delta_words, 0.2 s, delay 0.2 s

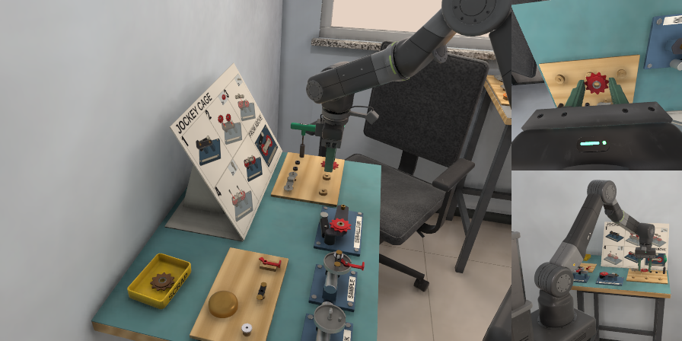R 200 565 948, 0 100 0, -26 0 -97, 45. Base. Camera 635, 0 53 85, 100 -1 0

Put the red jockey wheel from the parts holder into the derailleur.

R right 4 up 13 near 83 tipaway 0 close 10 B500500500
